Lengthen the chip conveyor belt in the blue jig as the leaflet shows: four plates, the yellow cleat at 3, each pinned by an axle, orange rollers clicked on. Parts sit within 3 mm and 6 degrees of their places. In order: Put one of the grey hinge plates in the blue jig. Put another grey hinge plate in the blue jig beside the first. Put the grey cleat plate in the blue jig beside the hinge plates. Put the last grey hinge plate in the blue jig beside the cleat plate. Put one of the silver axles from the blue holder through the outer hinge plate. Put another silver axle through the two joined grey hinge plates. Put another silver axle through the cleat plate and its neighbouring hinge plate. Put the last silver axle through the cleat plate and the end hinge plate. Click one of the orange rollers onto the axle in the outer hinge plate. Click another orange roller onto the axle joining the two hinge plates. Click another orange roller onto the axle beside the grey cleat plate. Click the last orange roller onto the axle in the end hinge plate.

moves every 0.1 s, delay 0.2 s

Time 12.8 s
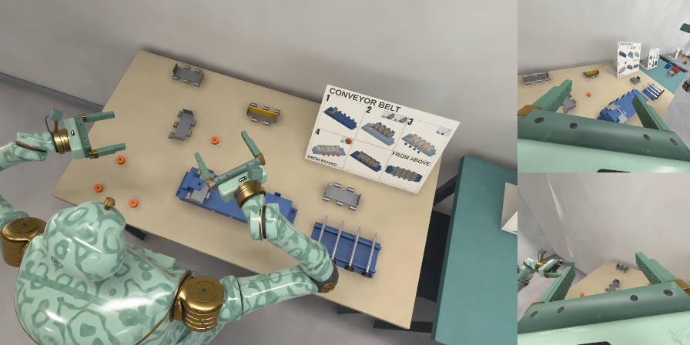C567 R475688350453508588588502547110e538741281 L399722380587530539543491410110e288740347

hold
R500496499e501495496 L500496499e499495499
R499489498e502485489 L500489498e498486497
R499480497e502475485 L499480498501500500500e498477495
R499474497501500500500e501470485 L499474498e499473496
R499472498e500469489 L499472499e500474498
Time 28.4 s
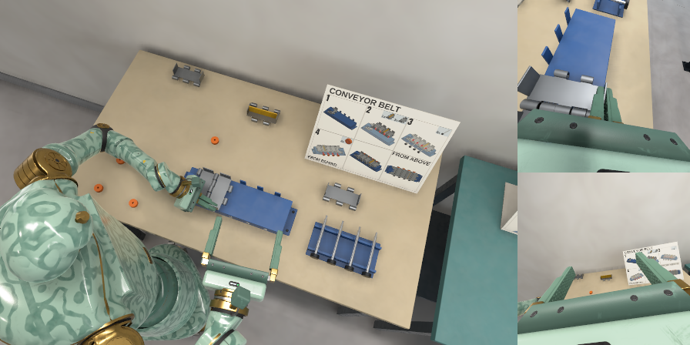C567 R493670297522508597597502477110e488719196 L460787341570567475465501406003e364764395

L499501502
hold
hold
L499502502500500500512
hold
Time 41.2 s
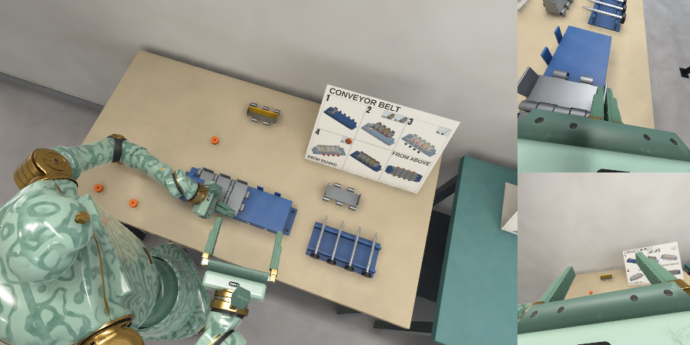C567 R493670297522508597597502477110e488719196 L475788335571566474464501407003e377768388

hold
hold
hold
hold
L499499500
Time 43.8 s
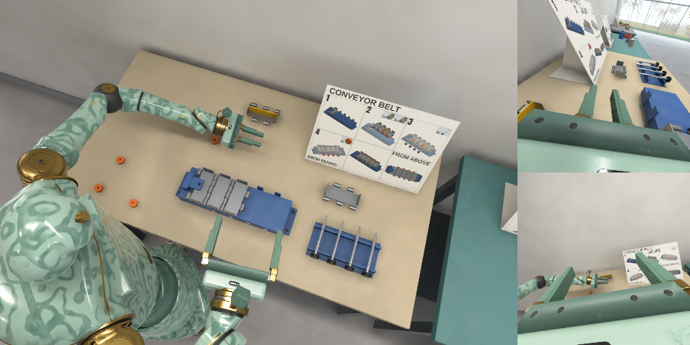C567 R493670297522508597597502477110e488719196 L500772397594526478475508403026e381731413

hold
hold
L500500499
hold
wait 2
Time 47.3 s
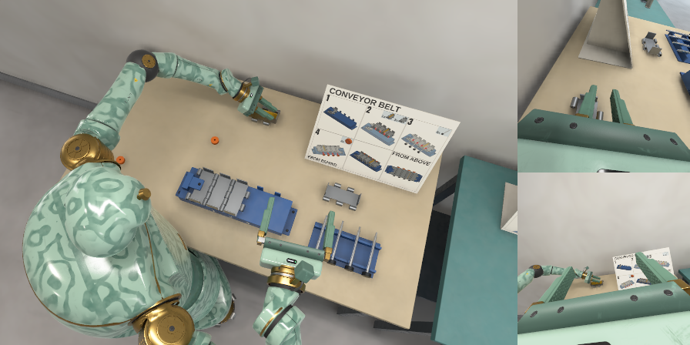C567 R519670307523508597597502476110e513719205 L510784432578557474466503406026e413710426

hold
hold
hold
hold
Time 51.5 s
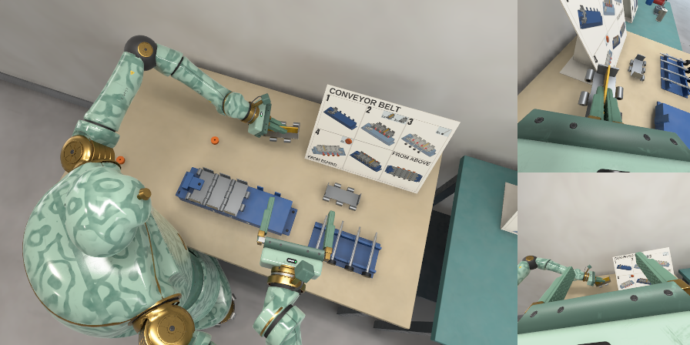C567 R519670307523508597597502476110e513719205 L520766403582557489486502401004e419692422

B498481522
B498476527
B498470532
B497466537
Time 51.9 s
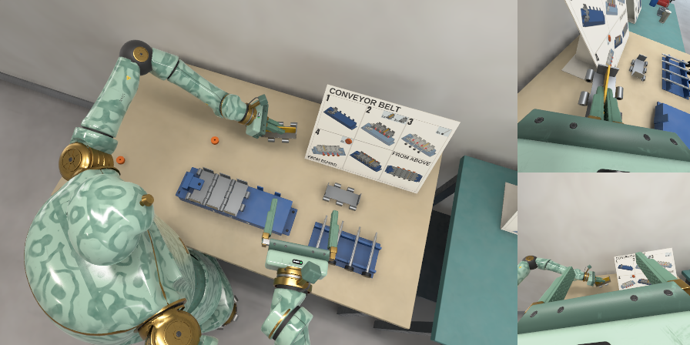C567 R521670307519508598598502481110e519719205 L518766403582557493490502401004e415692417

B497462542
B497458545
B497454550
B497451553
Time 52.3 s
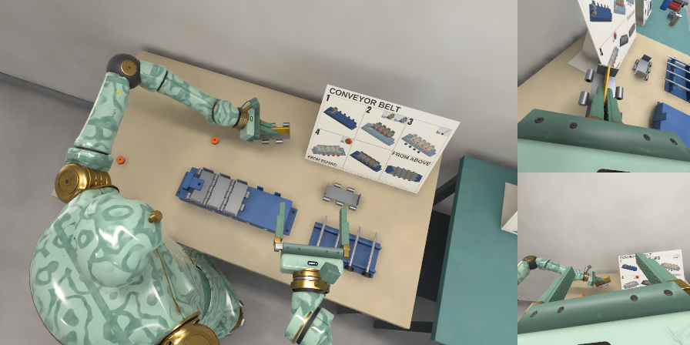C567 R525670306509508599600502491110e534719205 L512766402582557502501502400004e408692405

B498449556
B498446559
B497444561
B497443561
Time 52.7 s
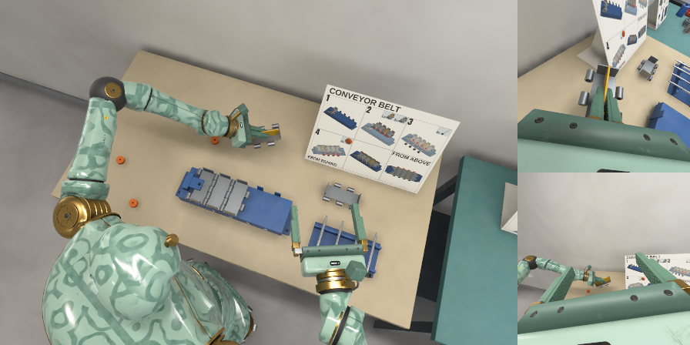C567 R531670307493508599600502507110e556719208 L503766399581557515516502401004e401692386

B497442563
B497442564
B497441564
B497441563
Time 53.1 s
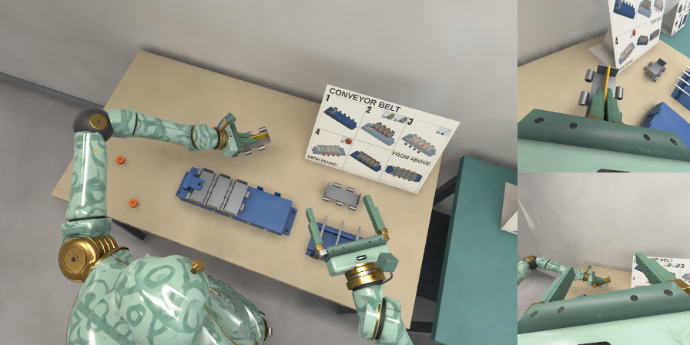C567 R538670308475508596597502525110e581719216 L493766394577557529534502406004e395692362

B497443562
B497444561
B497445559
B497448557
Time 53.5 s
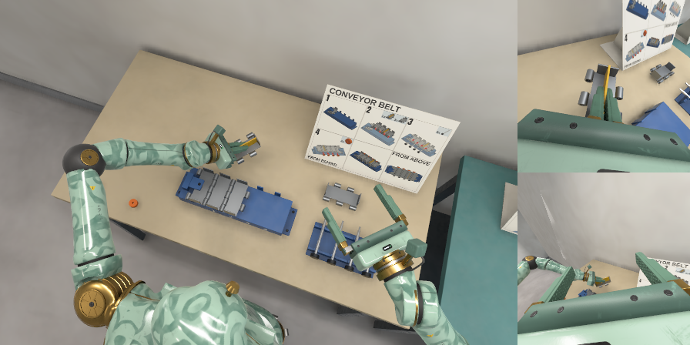C567 R545670311457508590590502543110e604719228 L485766387570557543551502414004e394692338

B497451554
B498455549
B498458546
B497462542
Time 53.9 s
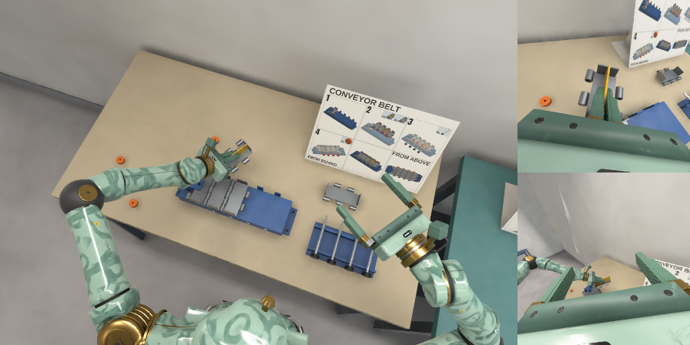C567 R551670315441508580581502559110e626719247 L478766379561557556566502425004e399692311

B497465538
B498470532
B498474528
B498480522
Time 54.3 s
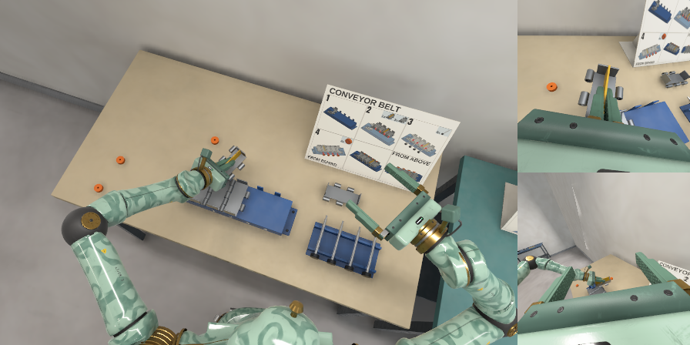C567 R554670318433508574574502567110e634719257 L474766374555557562574502433004e402692299

B499485516
B499490511
B499495506
hold
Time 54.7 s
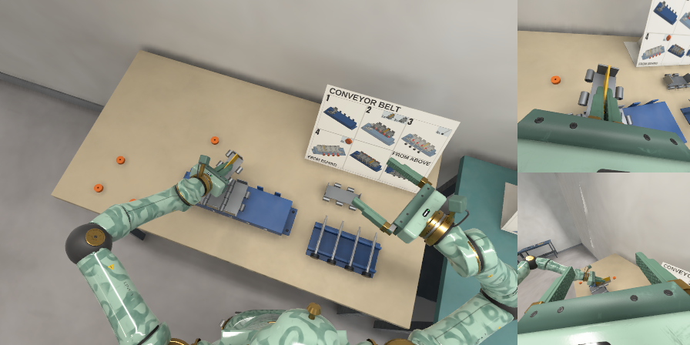C567 R555670320428508569569502572110e640719264 L472766370550557565578502438004e406692291

hold
hold
hold
L513503493501497500500
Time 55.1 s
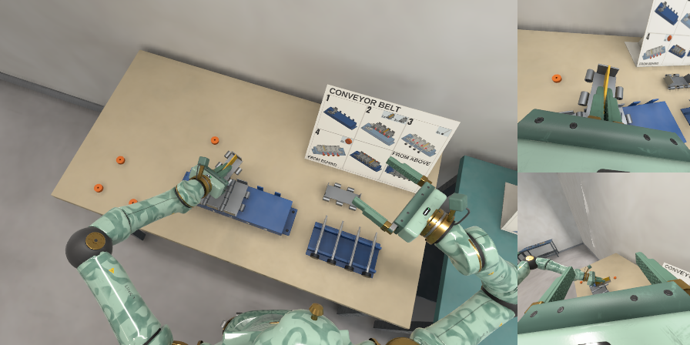C567 R555670321427508568568502573110e641719265 L472766369550557566579502439004e406692290

L527508486503493501500e514505511
L538511479502490503500e522508516
L541512474500488505500e526513518
L538513468498487507500e527520518
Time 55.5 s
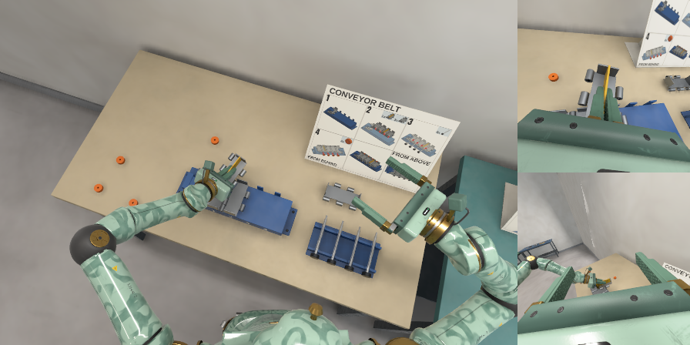C567 R555670321427508568568502573110e641719265 L477768367546556569582504443004e409693292

L531515463496487509500e529520517
L520515464497490509500
L511513469499493507500
L504507481500496504500
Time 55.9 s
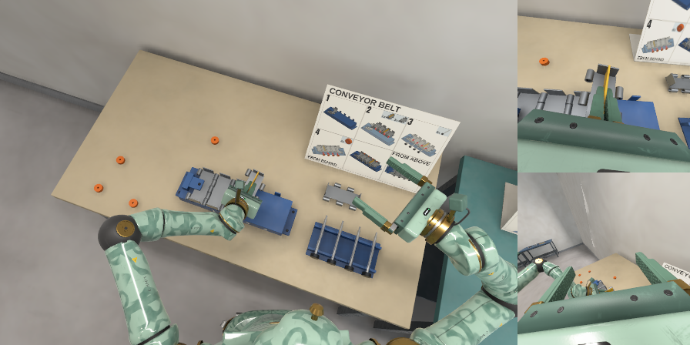C567 R555670321427508568568502573110e641719265 L493774355526561575590512459004e421700300

hold
hold
L500499500
hold
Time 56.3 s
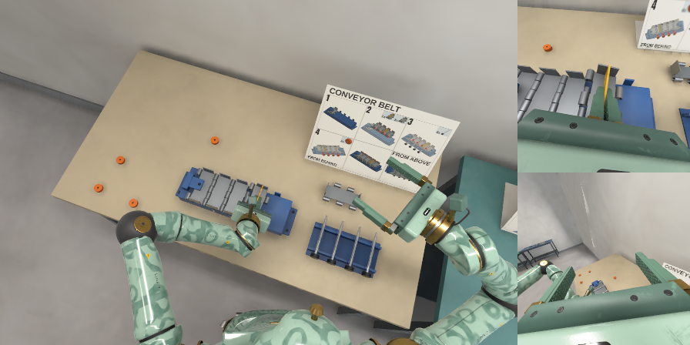C567 R555670321427508568568502573110e641719265 L495778346516563576592518465004e427703302

hold
L498505501501499501500
L496511502501498503500
L497512501
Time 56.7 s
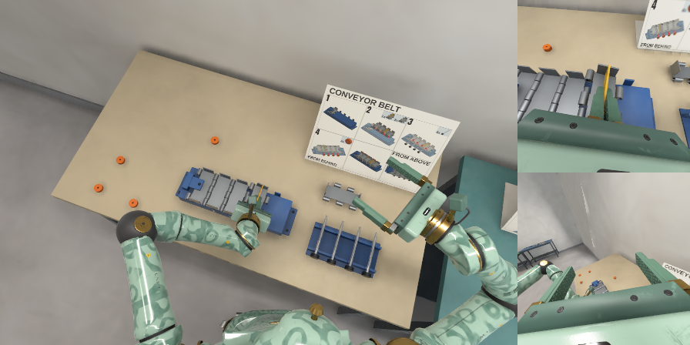C567 R555670321427508568568502573110e641719265 L495778346516563576592518465004e427703302

L500509500501500501500
L501505501
L501503502
L500501502500500499500
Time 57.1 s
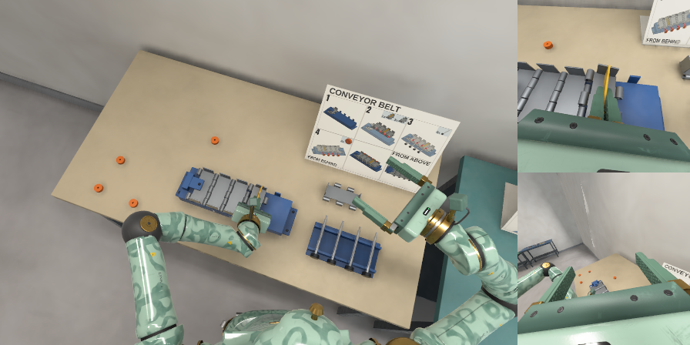C567 R555670321427508568568502573110e641719265 L495783347513563577592521467004e429706303

L500501502499500498500
L499503502498500495500
L498504502498500492500
L498504502497500490500
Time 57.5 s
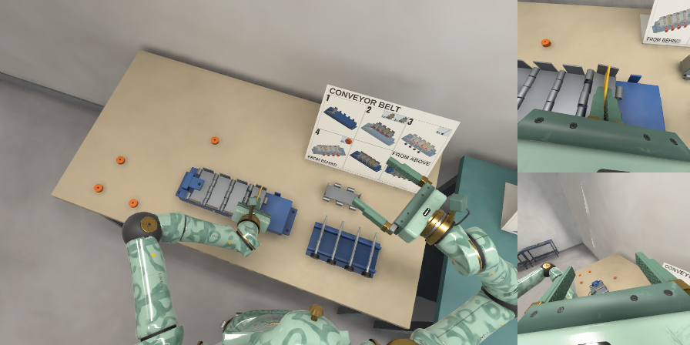C567 R555670320427508568568502573110e641719265 L495784348515564576592518466004e429707303

L497503502496500490500
L498503502497500492500
L498502502499499494500
L499501501499499497500
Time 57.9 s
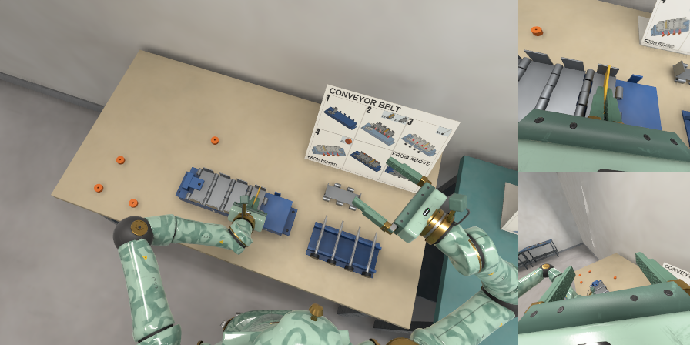C567 R555670321427508568568502573110e641719265 L494787348524565573594504466004e423710301

hold
L500501501
L500501501500500500500
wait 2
R503516505498499498460 L500502501500500500512
R507532509496497495460
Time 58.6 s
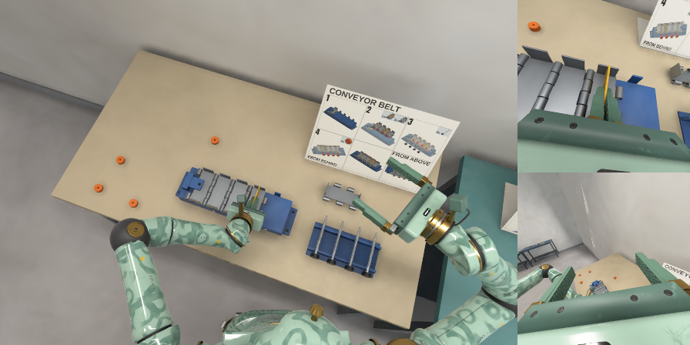C567 R555670320427508568568502573110e641719265 L493787348526564572594500466004e421711300

R511544513495496493460
R512549514494495492485 L500498500
R512552514494495491500 L500486499
R512552514494495491500 L500473499
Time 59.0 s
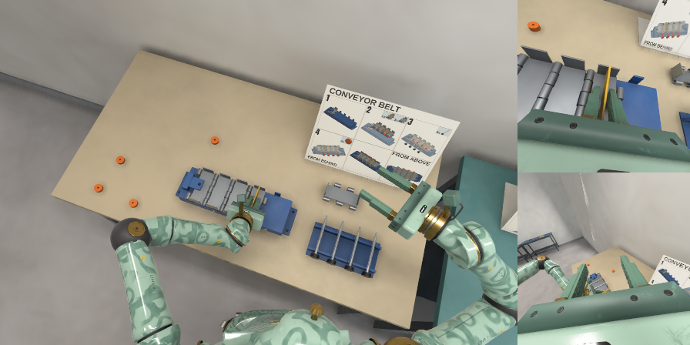C567 R558682324425516565566502575059e643723260 L493788349526564572594500466016e421711300

R513552515494496492500 L500468500
R513553514494496492500 L500471500
R512553514494495491500 L500482499
R512552514495495491500
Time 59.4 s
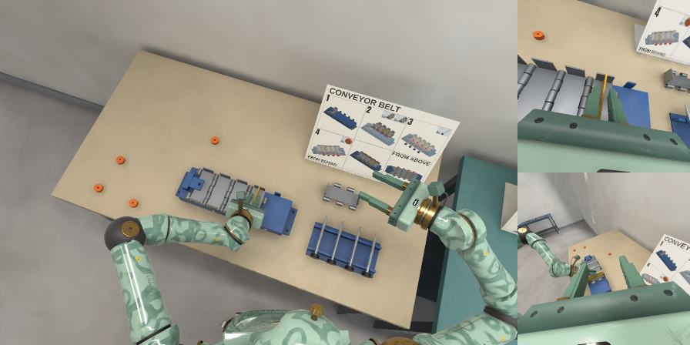C567 R563704330423530557560501580055e644728253 L493778348526564572594500466016e419705299

R512551514495495492500
R512552513495495492500 L500500500
R512552513495495491500
R512552513496495491500
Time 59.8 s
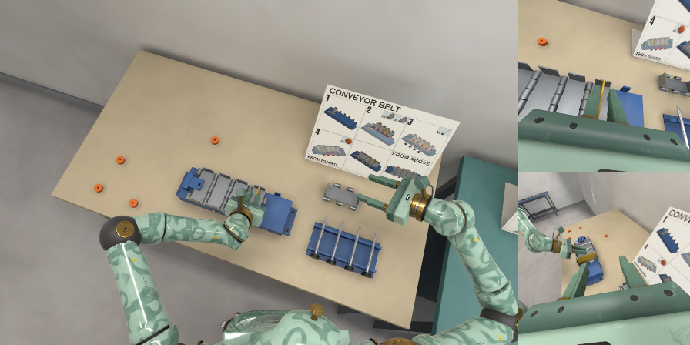C567 R568727336424543548554501584055e644731252 L493774348526564572594500466016e419701299

R512552514496495491500
R512551513496495492500
R512551513496495492500
R512552513496495492500
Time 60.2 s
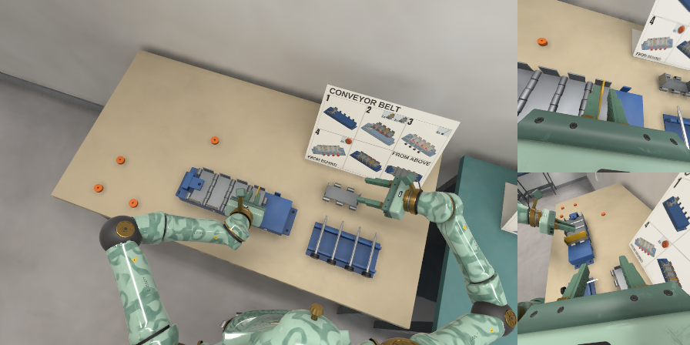C567 R574749342426555539547500588055e641736255 L493774348526564572594500466016e419701299

R512551513497495492500
R512549512497495492500
R510542510498496493500
R508533508498497494500
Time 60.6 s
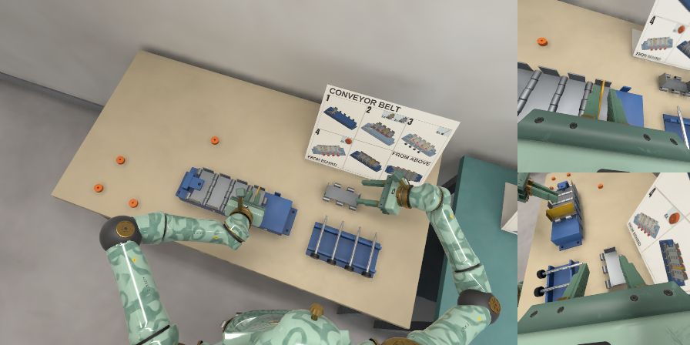C567 R579772348429564530539500592055e636741262 L493774348526564572594500466016e419701299

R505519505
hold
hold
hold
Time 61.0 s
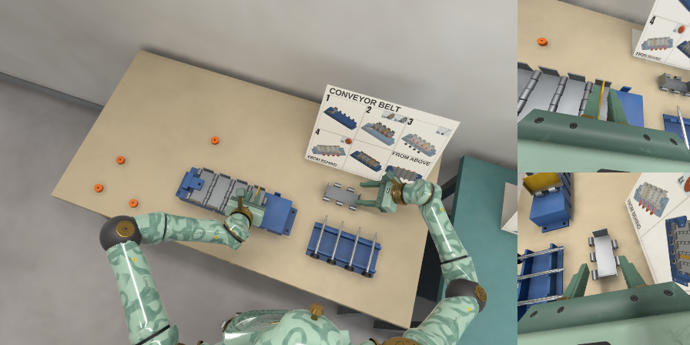C567 R582786351433570524534501594055e631743267 L493774348526564572594500466016e419701299

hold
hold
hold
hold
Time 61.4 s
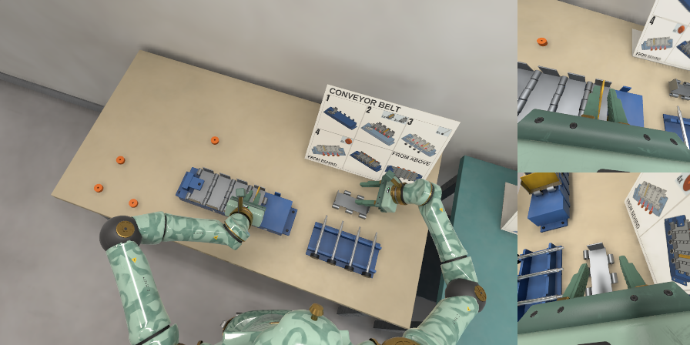C567 R582786351433571524535500594055e631743267 L493774348526564572594500466016e419701299

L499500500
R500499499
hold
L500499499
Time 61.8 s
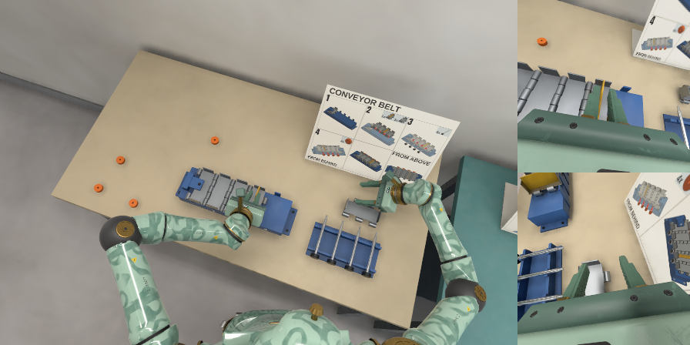C567 R582786351433571524535500594055e631743267 L493774349526564572594500466016e418701299

hold
R505499494
R515500484500501500500
R526500474501502500500e519495471
R534500466501502500500e523490462
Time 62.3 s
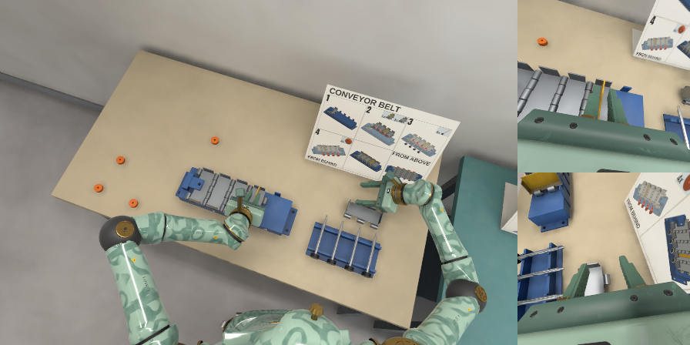C567 R583786350433571524535500594055e632743266 L493774349526564572594500466016e418701299

R534500466500502500500e521486464
R527500472500502500500
R517500483
R508500493
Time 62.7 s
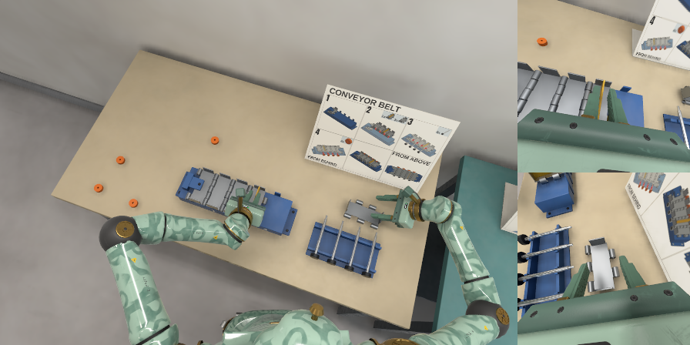C567 R596786338435571527538499593055e641739252 L493774348526564572594500466016e418701299

hold
hold
hold
hold
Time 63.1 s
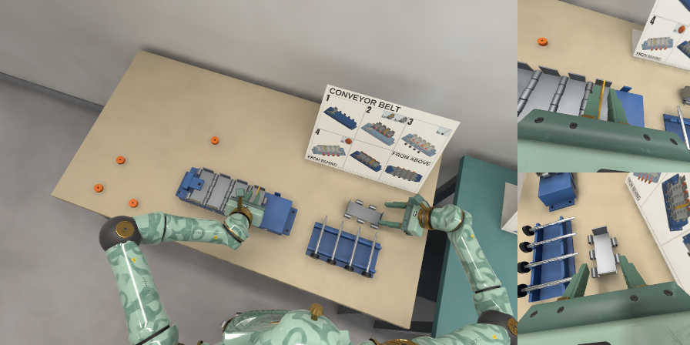C567 R600786334435570528539499592055e643736247 L493774349526564572594500466016e418701299

R499511499499500500500
R499522499498501500500
R499527499498501500500
R499524499
R499515499499500499500
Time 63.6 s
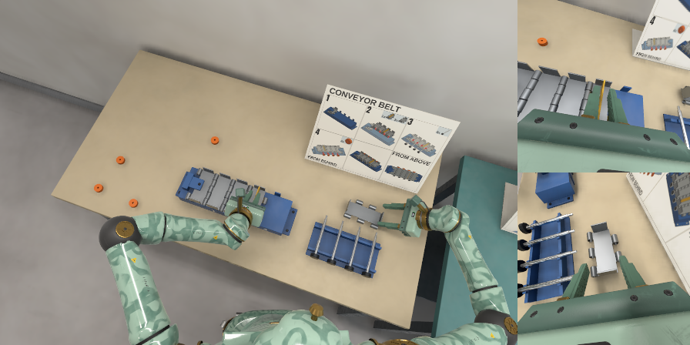C567 R600791333435571527539501592055e642738248 L493774348526564572594500466016e418701299

hold
hold
R500499500500500500460
R500499500500500500460
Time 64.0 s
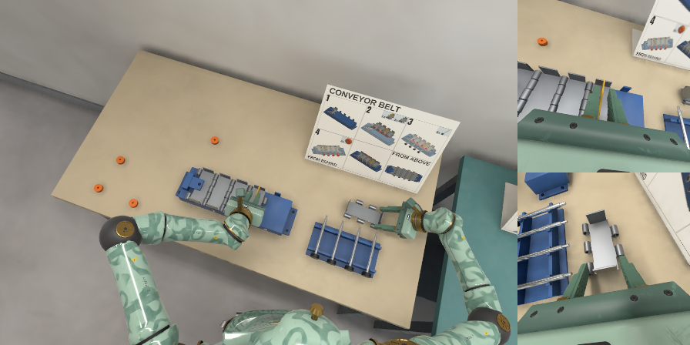C567 R600797333435572526539502592055e640741249 L493774348526564572594500466016e418701299

R500499500500500500460
R500500499500500500490
R500497499500500500490
R500485499500500500490
R500471500
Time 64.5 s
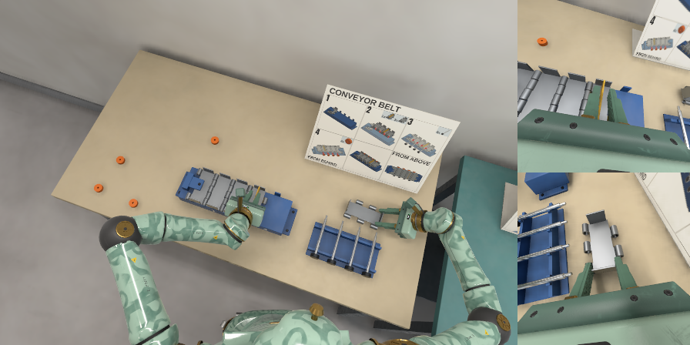C567 R600797333435572526539502592039e640741249 L493774348526564572594500466016e418701299

R500466500
R500469500
R500480500
hold
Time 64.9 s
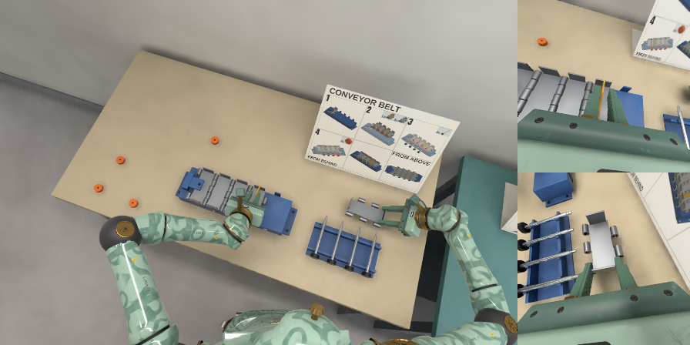C567 R600788333436572526539502592039e643737248 L493774348526564572594500466016e418701299

hold
hold
Re501497500
R499498500501500501500e504489502
Re505483503 Le502497501
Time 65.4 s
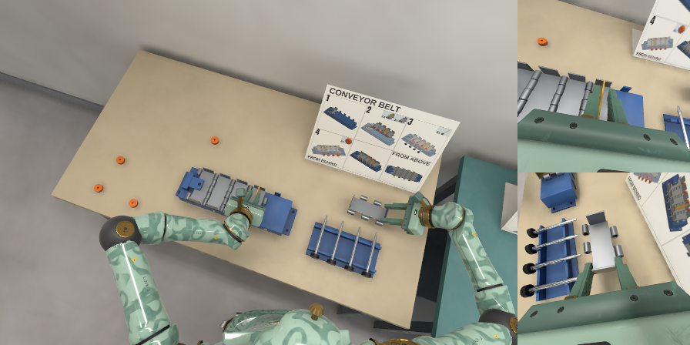C567 R600784333436572526539502592039e644734248 L493774348526564572594500466016e418701299

Re505481503
Re504482503
R500499499e503485504
Re502486504
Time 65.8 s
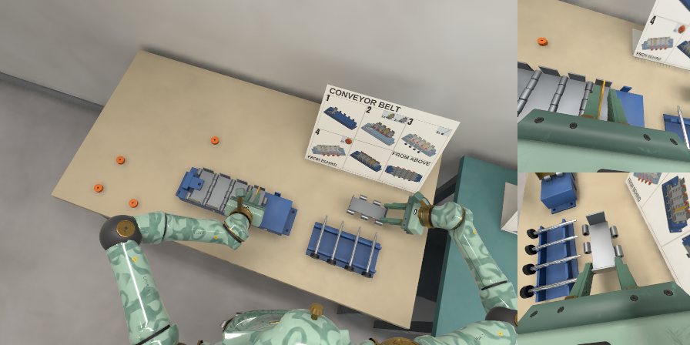C567 R600784333435572526539502592039e645729249 L493774349526564572594500466016e419700299

Re502487503
Re501488504
Re501488503
Re501489503
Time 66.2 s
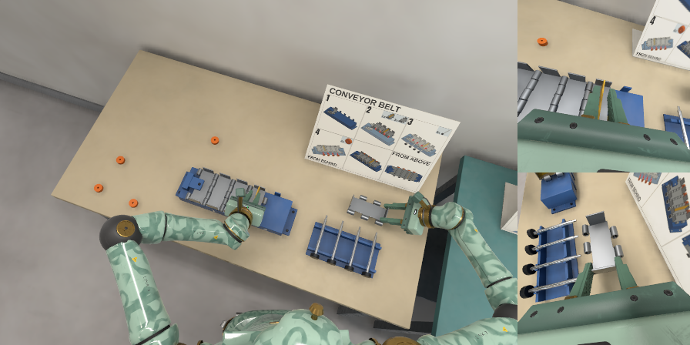C567 R600784333435572527539502592039e646722251 L493774349526564572594500466016e419700299

Re500490505
Re500489505
Re500489504
R498496501e500491503 L498498498500499500500
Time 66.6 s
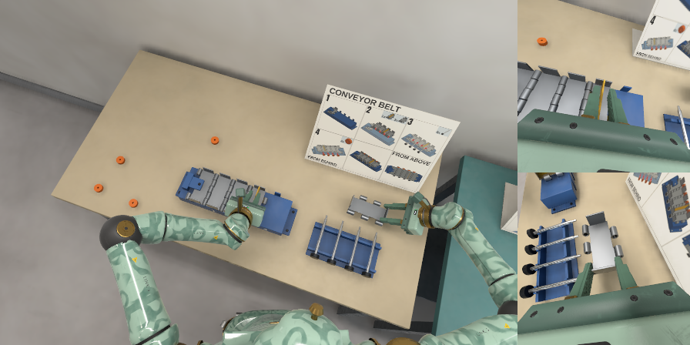C567 R600784333435571526539502592039e647718252 L493774348526564572594500466016e419700299

R490485507503501504500e500492501 L489487492500495500500
R480473513506503508500 L478477483500491501500
R471462518509505511500 L467470479499489501500
R466457522510506513500 L459468478498490501500
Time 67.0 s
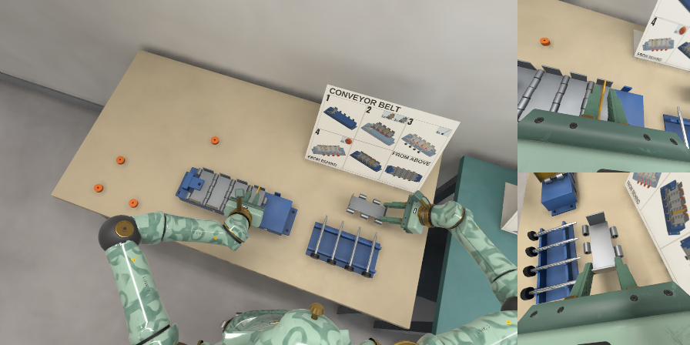C567 R598782335434570528540501592039e646714254 L492772347524564573595500469016e418699298

R465457524510507514500 L453471482497494501500
R465461524510508515500 L449476486497498500500e448496455
R466465524509509516500 L446484490497502499500e442514444
R467468523508510516500 L444491493498505499500e446523437
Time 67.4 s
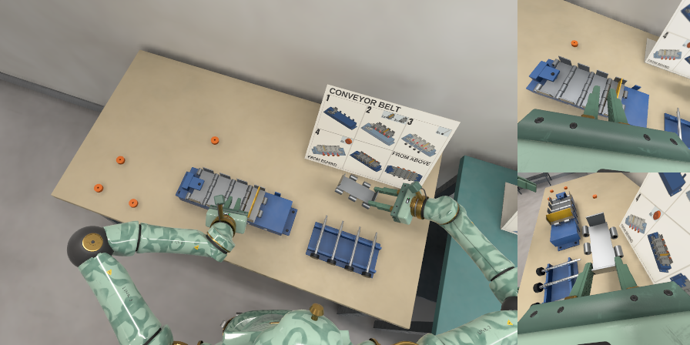C567 R585765344427553543549497587039e646713255 L476759339514566574598501481016e405690288

R470470522507511516500 L445499496499507499500e454527435
R473471521506511516500e497509505 L447506499502508499500e466530437
R475474520505511515500e492516512 L456513500504507500500
R477476519503512515500 L466515500505506501500
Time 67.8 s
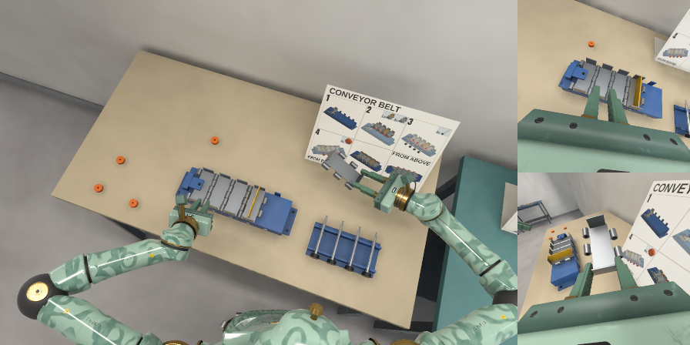C567 R572752355425531559562499579039e644717260 L453755335520568570597498475016e382698262

R480479518502513516500 L481511500
R483481517501513516500
R484484515500513515500 L500500499501500500500
R485486513499513515500
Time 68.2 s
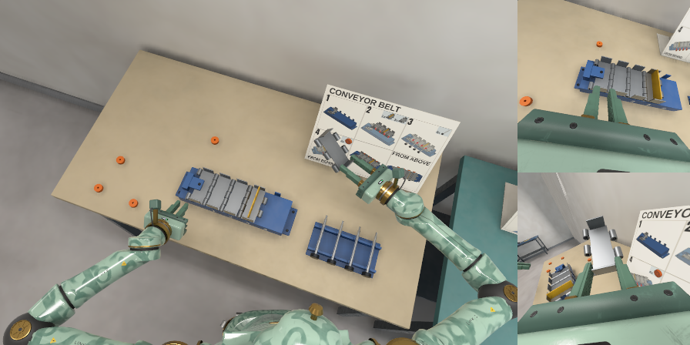C567 R562742363433512573574511566039e640725265 L438761335526565572594500467016e375706247

R486489511498514515500
R486492510496514514500
R487496509495513513500
R487499507494513513500
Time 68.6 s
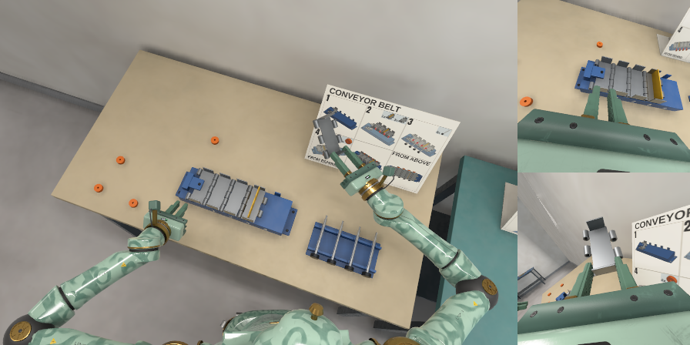C567 R555737369447502585582529550039e633737269 L438761335525564572594500467016e375706246

R486504504493514512500
R485507501492513511500
R483510498490513510500
R482513495489513509500
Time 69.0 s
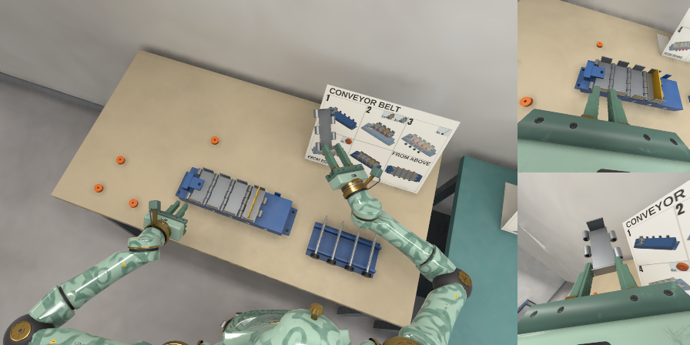C567 R549738373468504595583550526039e620748276 L438761335525564572594500467016e375706246

R480516491488512508500
R478519488487511506500
R476520483485510504500
R473522478484510503500
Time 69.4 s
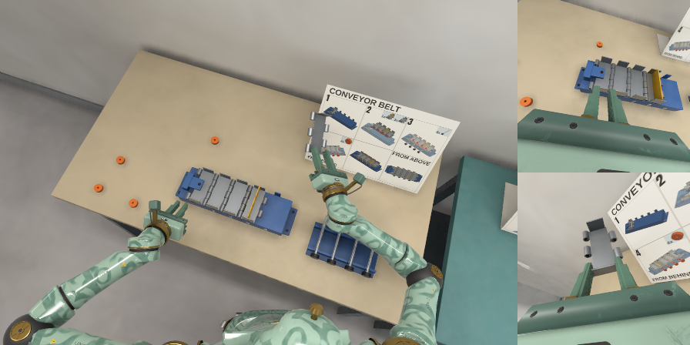C567 R542743371483516597579561504039e609755279 L438761335525564572594500467016e375706246

R470523472484509501500
R468524468483507498500
R467523462483504495500
R467521459483502493500
